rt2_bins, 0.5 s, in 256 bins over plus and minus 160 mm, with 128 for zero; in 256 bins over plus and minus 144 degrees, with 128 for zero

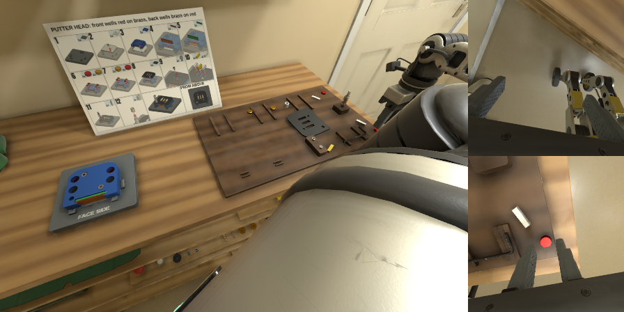R 103 -687 45, 0 1 -100, -36 -93 -1, 28. L 310 342 224, 0 0 -100, -7 -100 0, 110. Base. Head -44 51. Camera 95 -52 431, 46 -43 -78, -69 -72 0

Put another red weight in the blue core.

0 128 128 115 128 128 128 189 128 128 128 128 128 128 0 128 128 128 128 128
